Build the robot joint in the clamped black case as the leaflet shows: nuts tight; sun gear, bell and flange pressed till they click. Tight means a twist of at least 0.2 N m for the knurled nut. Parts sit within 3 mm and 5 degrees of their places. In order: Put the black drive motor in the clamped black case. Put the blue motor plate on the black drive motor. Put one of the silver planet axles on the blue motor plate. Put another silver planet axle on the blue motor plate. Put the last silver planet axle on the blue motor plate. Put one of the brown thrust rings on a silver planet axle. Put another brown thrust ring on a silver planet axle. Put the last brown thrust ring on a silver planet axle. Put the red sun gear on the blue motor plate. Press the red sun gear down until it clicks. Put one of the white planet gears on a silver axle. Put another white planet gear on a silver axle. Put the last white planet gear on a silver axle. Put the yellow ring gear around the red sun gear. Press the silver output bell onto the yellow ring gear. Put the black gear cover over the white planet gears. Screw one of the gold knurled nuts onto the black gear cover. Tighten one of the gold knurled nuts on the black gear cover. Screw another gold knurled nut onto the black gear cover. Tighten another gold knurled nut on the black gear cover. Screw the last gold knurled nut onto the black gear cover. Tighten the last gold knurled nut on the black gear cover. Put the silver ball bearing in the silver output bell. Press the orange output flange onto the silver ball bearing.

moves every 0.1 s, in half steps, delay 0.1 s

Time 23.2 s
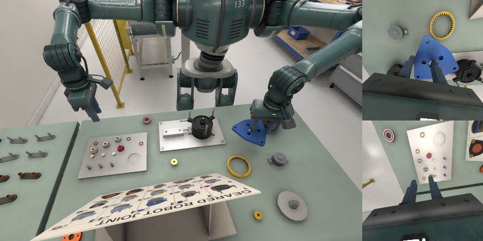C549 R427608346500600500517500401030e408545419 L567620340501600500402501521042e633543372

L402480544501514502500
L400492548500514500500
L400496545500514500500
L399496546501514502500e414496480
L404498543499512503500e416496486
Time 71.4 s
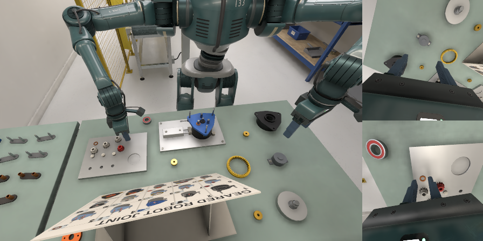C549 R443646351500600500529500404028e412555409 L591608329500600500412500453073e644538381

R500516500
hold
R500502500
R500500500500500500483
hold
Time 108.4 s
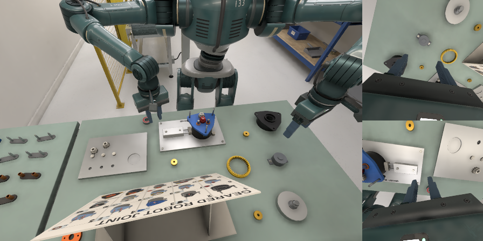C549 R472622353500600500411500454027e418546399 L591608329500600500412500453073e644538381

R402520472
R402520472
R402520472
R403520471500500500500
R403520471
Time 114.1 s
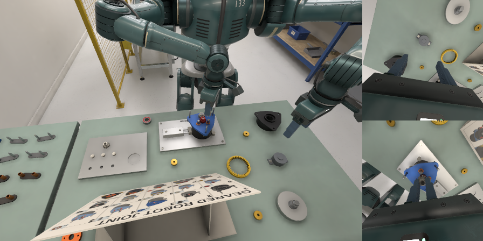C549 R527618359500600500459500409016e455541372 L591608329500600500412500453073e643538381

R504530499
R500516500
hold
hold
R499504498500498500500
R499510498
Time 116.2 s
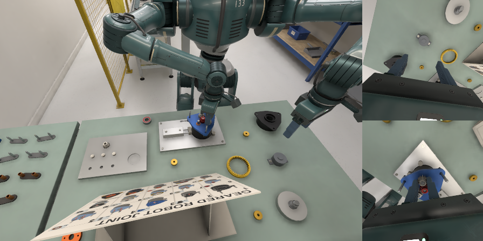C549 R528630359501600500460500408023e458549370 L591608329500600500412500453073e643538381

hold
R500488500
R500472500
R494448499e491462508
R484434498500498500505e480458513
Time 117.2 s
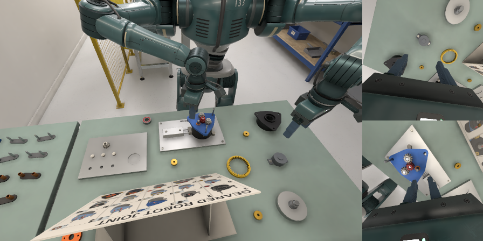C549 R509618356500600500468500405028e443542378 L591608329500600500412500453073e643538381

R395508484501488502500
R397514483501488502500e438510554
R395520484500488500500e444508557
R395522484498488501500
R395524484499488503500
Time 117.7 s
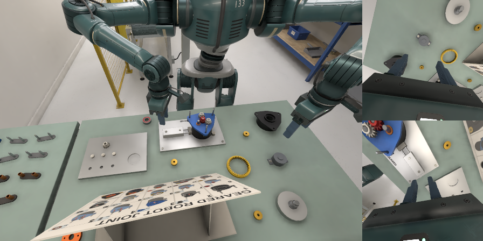C549 R481621352501600500478500402028e424545393 L591608329500600500412500453073e644538381

R395524484501488502500
R398524484500488500500
R395524484500488500500
R397524483500488500500e481510532
R397524483500488500500
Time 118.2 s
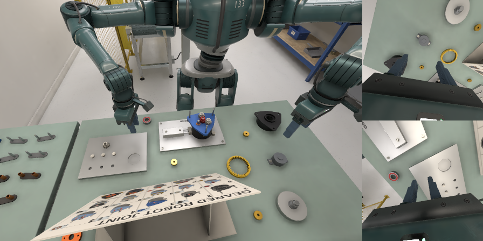C549 R452628348501600500490500401028e413550407 L591608329500600500412500453073e644538381

R398522484498488501500
R396524485499488503500
R402524484501490502500
R429528488500492500500
R461528492
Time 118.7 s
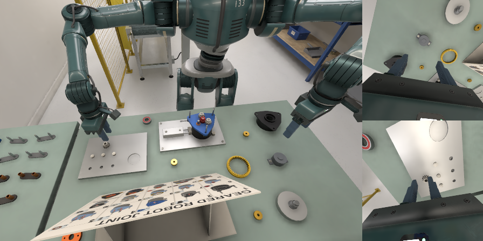C549 R425634343500600501500501400028e410553412 L591608329500600500412500453073e644538381

R482518498498498501500
R494506499
hold
hold
R501514497
R499528496
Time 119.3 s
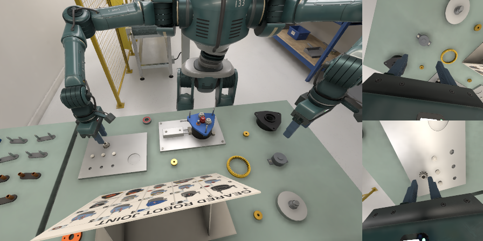C549 R422638343500600500501500400028e410555412 L591608329500600500412500453073e644538381

R498536497
R499536498
R499528498
R502516499
R500506500
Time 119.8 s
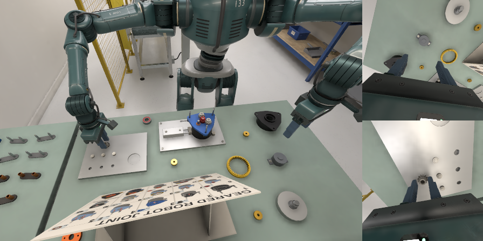C549 R421646342500600500501500400028e412558409 L591608329500600500412500453073e643538381

R500502500
hold
R500500500500500500481
hold
hold
hold
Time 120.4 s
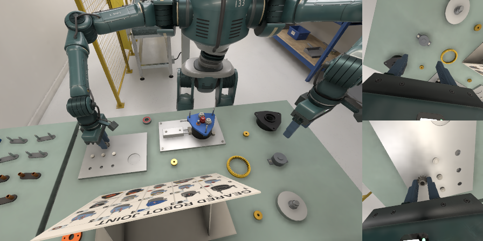C549 R421647342500600500501500400019e412558409 L591608329500600500412500453073e643538381

hold
hold
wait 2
R500488500
R503474501e497486502
R517460503500498500500e498480508
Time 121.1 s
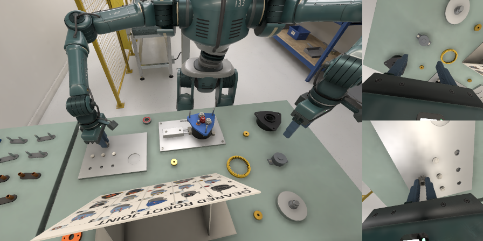C549 R421645342500600500501500400015e412558409 L591608329500600500412500453073e643538381

R539454508
R567456513503496501500
R589462515500496500500
R600468517500494500500
R602468516500494500500
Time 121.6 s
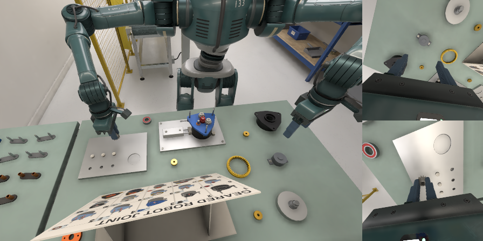C549 R438634345500600499504499400015e411553411 L591608329500600500412500453073e643538381

R602466516502494499500e515480473
R602466516502494499500e519476468
R602468518e525478462
R603468517500496500500
R603466517500494500500
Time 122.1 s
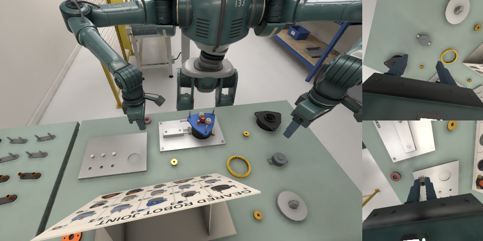C549 R465625349500600500509500400015e416548403 L591608329500600500412500453073e643538381

R603466517500494500500
R602468516501494497500e549474450
R602470516501494497500e555474449
R605476516500494500500
R606484518500494500500
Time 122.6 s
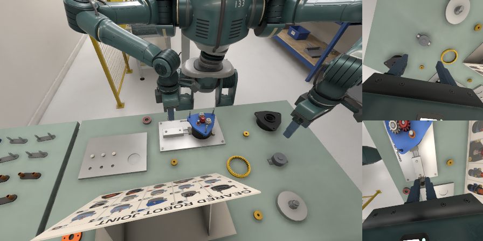C549 R493616354500600500515500401015e427542390 L591608329500600500412500453073e643538381

R603496517500494500500
R594506514
R568522512501496497500
R539534508
R516536502
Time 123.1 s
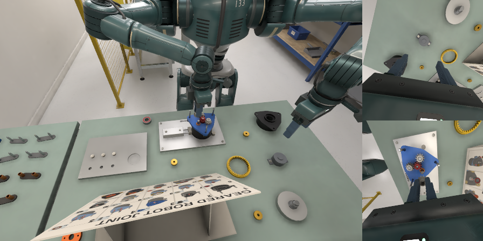C549 R517618358500600500519500402015e446542376 L591608329500600500412500453073e643538381

R504530499500500500500e510508493
R500516500
hold
hold
hold
R499504498
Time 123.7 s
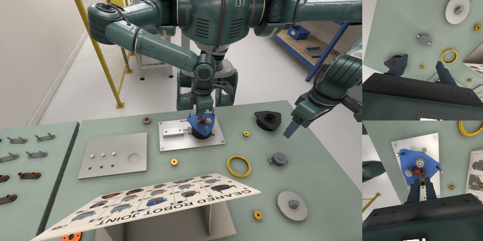C549 R518623358500600500519500402015e448544374 L591608329500600500412500453073e643538381

R499510498
R500514500
R502514499
R502514499
R500514500
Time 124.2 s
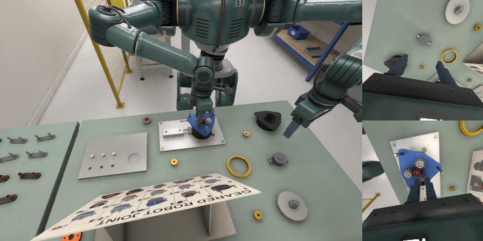C549 R518626358500600500519500402015e449545374 L591608329500600500412500453073e643538381

R498516501
R500516500
R500512500
R500508500
hold
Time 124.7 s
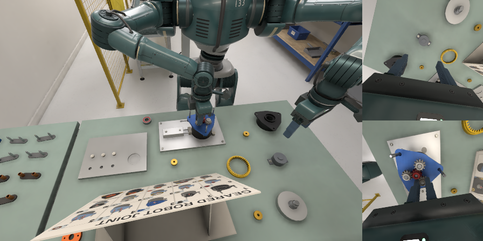C549 R518630358500600500519500402015e449548374 L591608329500600500412500453073e643538381

hold
R500502500500500500510
R500502500500500500507
hold
hold
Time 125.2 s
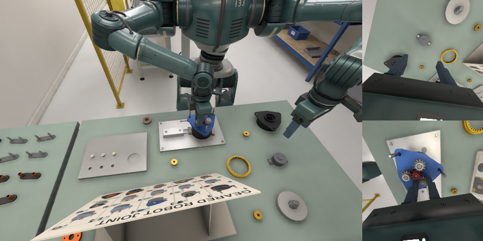C549 R518630358500600500519500402024e449548374 L591608329500600500412500453073e643538381

hold
hold
R500486500 L488510496500502500529
R500470500 L470522491
R493446497 L449538486500504500500
R479434497 L434548481500508500500
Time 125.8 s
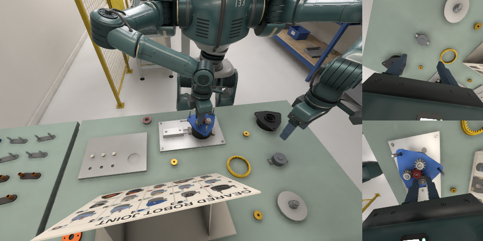C549 R518627358500600500519500402022e449546374 L588610328500600500411500454083e641539379

R446446491500504500500 L428554479500508500500
R412470484500506500500 L425556478498508501500
R393482480500508500500e423490557 L423556479497508499500
R391486482500506500500 L425554478497508499500e427528467
R391484482501506502500 L427554477500508500500e422532470
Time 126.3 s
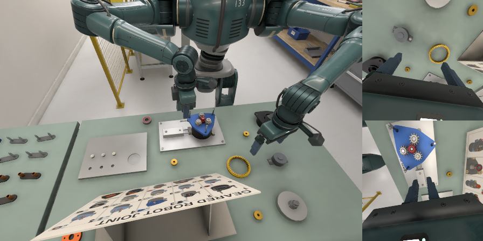C549 R501615355501600500515500401022e434541384 L569625323500600500408500461102e625547368

R391484482501508502500 L431554479500508500500
R393484480500508500500 L451550487498506501500
R393486480500508500500 L476538492
R393484480501508502500 L493522497
R393484480501508502500
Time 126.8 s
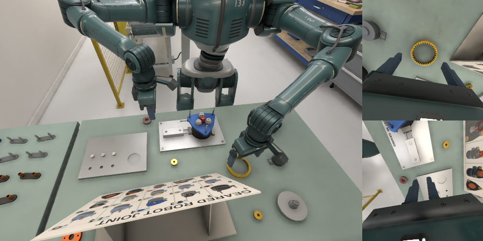C549 R471611350501600500509500400022e418543401 L554638319500600500406500466102e609555363

R400486483498506501500 L500500500
R411488485498506501500
R448492491
R482498495
hold
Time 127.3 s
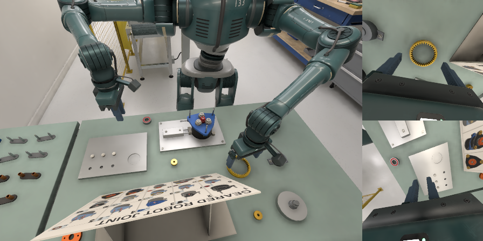C549 R447608346501600500503500400022e411545411 L554639319500600500406500466102e608556363

hold
hold
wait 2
L500498500
hold
hold
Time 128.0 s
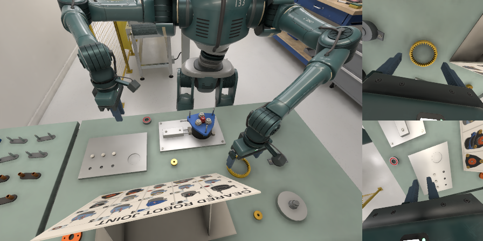C549 R447608345500600500503500400022e411545411 L554639319500600500406500466102e608556363

hold
L499510498500506500500
L499522498500512500500
L497534499502516499500
L497542499500518500500
L497542502500514500500
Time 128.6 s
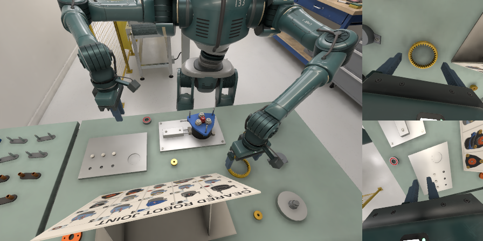C549 R447608345500600500503500400022e411545411 L554643318500600500404500473102e607558362

L500534500500508500500
L499522498
L500514500
hold
L500502500
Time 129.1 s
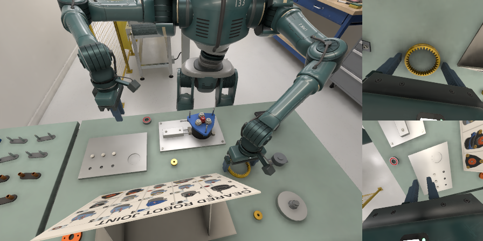C549 R447608345500600500503500400022e411545411 L553651318500600500402500480102e605564362

L500500500500500500475
hold
hold
hold
hold
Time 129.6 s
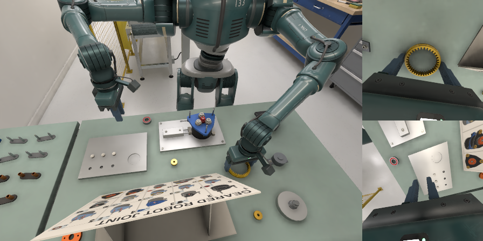C549 R447608345500600500503500400022e411545411 L553651319500600500402500480087e605564362

hold
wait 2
L500484500
L497464502
L487438513
L478420529500498500500
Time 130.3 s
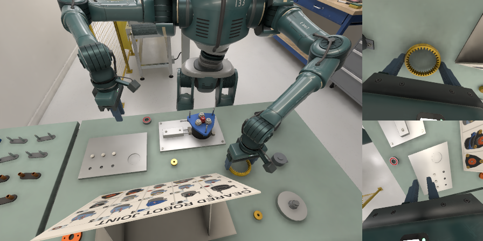C549 R447608345500600500503500400022e411545411 L553646319500600500402500480087e606561362

L472408538e508436502
Re502494499 L469408540
L465414545502498499500
R500498500 L461424550
L454450560500498500500
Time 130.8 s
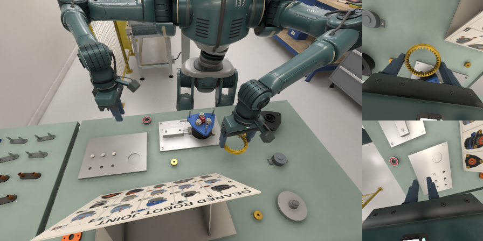C549 R447608345500600500503500400022e412545411 L545622330500600500402500478087e608546363

L444472571501498502500
L437488581501496502500
L435498582
L437502581500498500500
L442506575500498500500e448490501
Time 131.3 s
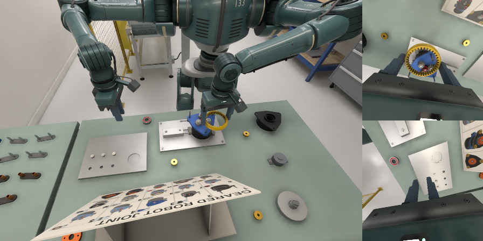C549 R447608346500600500503500400022e411545411 L529617350500600500403500476087e601540363

L458520555500498500500
L476534533
L490536514
L496528505
L500516500
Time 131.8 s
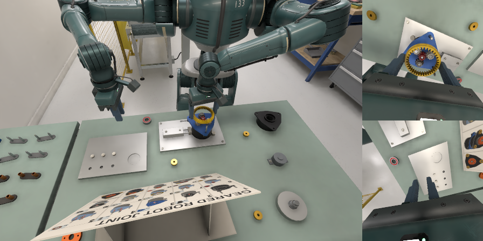C549 R447608345500600500503500400022e411545411 L521623361500600500403500475087e591541363

hold
hold
hold
L502502499
L502506499
L503510501
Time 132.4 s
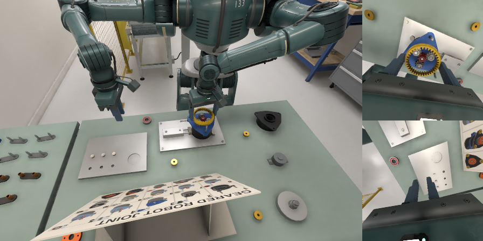C549 R447608346500600500503500400022e411545411 L521625361500600500403500475087e591542363

L500512500
L500514500
L500514500
L500514500
L500514500
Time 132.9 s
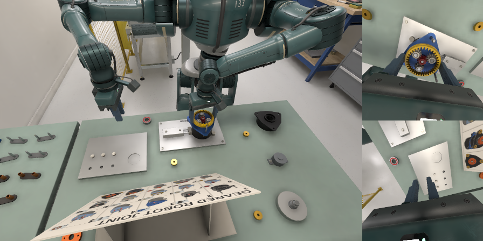C549 R447608346500600500503500400022e411545411 L521628361500600500403500475087e591544363

L500514500
L500512500
L500510500
L499508503
hold
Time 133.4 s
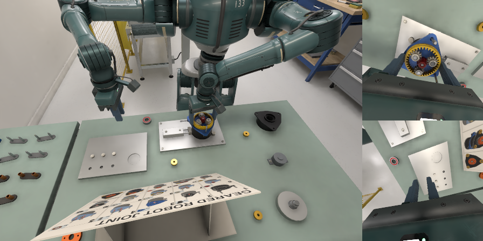C549 R447608346500600500503500400022e411545411 L521632361500600500403500475087e590546362

hold
hold
L500502500500498500510
hold
hold
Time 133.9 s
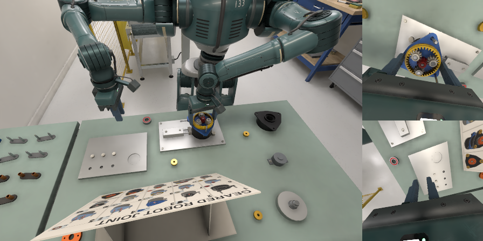C549 R447608346500600500503500400022e411545411 L521632361500600500403500474095e590546362

hold
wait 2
L500486500
L500472500
L501448497
L506430494500500500460
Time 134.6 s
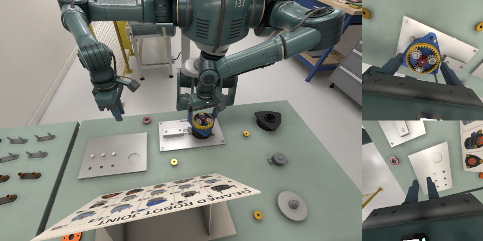C549 R447608345500600500503500400022e411545411 L521628361500600500403500474097e590545363

L524442472500500500460
L545466448496500498460e542476505
L560486431493498497460e547484505
L568496423493498497460
L572500420494498499465
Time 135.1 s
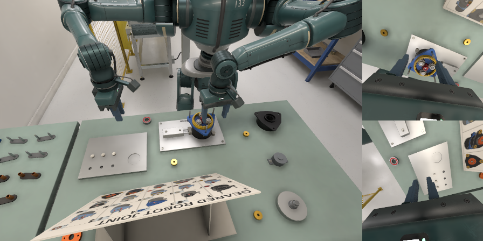C549 R447608345500600500503500400022e411545411 L532617349501600497404500473064e599538364

L573502419493498497500
L570502421493498497500
L569506420493498497500
L571510419492498498500
L570512421492498498500
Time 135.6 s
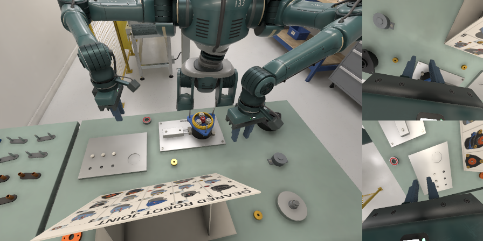C549 R447608346500600500503500400022e411545411 L551618327503600491404500472034e612540365

L570514421493498497500
L568516423493498497500
L570516421492498498500
L570514421492498498500e503516498
L569514420492498496500
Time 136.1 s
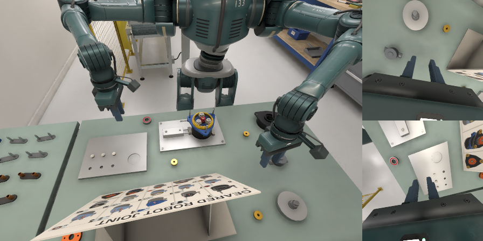C549 R447608346500600500503500400022e411545411 L572622304505599484405499470034e618546365

L569514420492498496500
L567516421492498498500
L563516426492498498500
L546522447
L525526469
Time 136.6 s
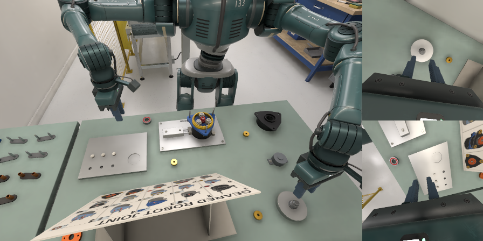C549 R447608345500600500503500400022e411545411 L588626285507597478405500468034e614553364

L508518487497500499500
hold
L500500500
hold
hold
L497510499
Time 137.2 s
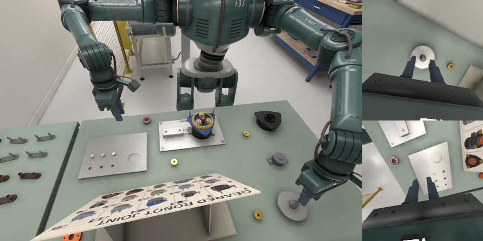C549 R447608346500600500503500400022e411545411 L590629282508597477405500468034e611558363

L494520499
L492532498500498500500
L493540497
L494542499
L497536499
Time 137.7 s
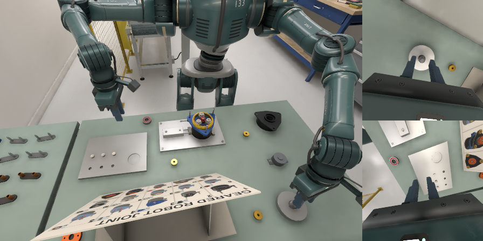C549 R447608346500600500503500400022e411545411 L589636282508597477406500467034e608562363

L497530499
L500526500
L501522502
L500514500
L499508498
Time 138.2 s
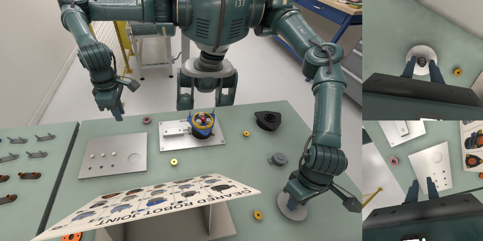C549 R447608345500600500503500400022e411545411 L588644282508597477406500467034e605567363

hold
hold
L500498500500500500475
hold
hold
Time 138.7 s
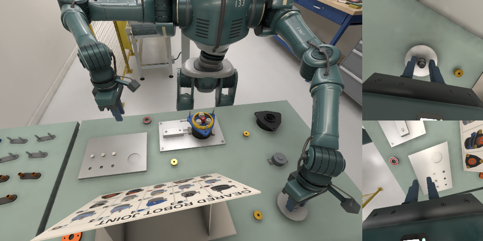C549 R447608346500600500503500400022e411545411 L588645282508597477406500467029e604568363

hold
hold
hold
L499484503
L494468506
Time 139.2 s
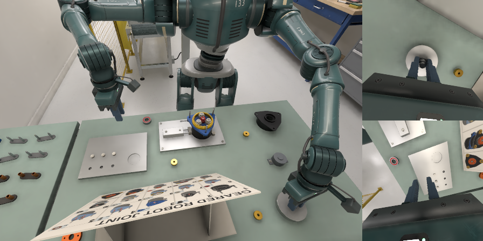C549 R447608346500600500503500400022e411545411 L588645282508597477406500467019e604568363

L477456527
L455456552
L440454569
L436456577
L436458577e511442505
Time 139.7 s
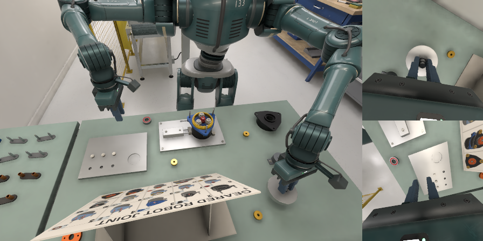C549 R447608346500600500503500400022e411545411 L578633294508597477406500467019e614556364

L433458576e502444506
L433458576e496454505
L433456576
L433456576
L432456577500500500500
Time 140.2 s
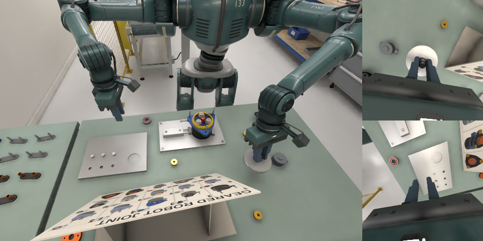C549 R447608345500600500503500400022e411545411 L559621317508597477406500467019e614540366

L432458575
L434460573
L432468577
L433478579
L429486581
